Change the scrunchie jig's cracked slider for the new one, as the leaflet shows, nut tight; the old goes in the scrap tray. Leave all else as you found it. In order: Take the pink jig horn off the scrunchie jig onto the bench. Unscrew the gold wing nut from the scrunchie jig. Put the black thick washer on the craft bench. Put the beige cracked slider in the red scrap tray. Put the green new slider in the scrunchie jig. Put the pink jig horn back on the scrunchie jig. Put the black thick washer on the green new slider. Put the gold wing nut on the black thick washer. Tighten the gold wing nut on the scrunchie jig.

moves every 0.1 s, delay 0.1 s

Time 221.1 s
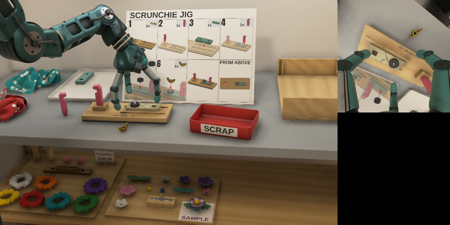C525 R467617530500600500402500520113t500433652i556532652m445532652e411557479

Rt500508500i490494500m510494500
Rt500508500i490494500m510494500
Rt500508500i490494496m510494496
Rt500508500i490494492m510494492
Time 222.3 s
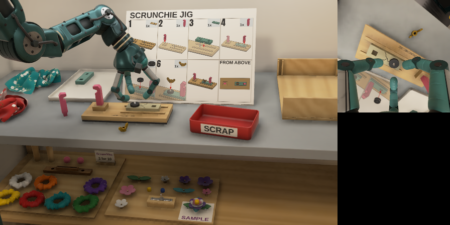C525 R467617530500600500402500520044t500467639i525515637m475515636e411557479

Rt500497500
Rt500502495
Rt500506494
Rt500505497
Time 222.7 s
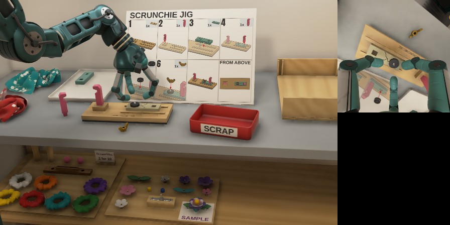C525 R467617530500600500402500520042t500467640i524514636m476514636e411557479

Rt500502498i498499499m502499499
Rt500502500i501500500m499500500
Rt500501500
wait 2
Ri499500500
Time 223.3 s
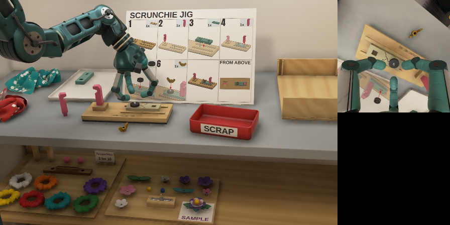C525 R467617530500600500402500520039t500472636i524514636m476514636e411557479

R500501500t500502499i497498499m503498499
R500503500t500501500i500500501m500500501
R500505500t500502499i498499499m503498499
R500505500t500500501i500500501m500500501
R500505500t500501500i498499499m502499499
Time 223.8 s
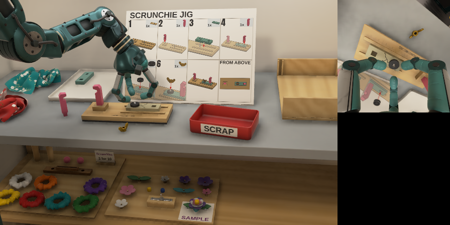C525 R467618530500600500402500520036t500474636i523513636m477513636e411557479

R500505501t500503499i496497498m504498498
R499506501t500501500i499500500m501500500
R499506500
R500505500
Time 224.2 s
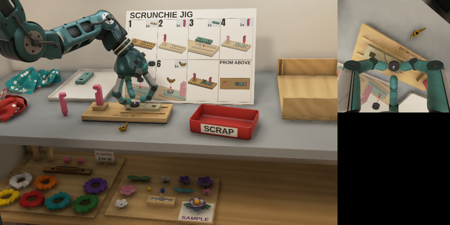C525 R467621530500600500402500520031t500475636i520512635m480512635e412556480

R500504500m499501501
R500503500
hold
hold
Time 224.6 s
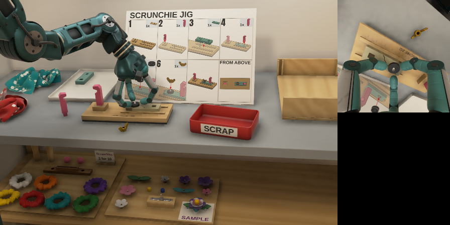C525 R467623530500600500402500520033t500475636i521512636m478512636e412556480

hold
R500500500
R500501500
hold
R500501500
R500501500
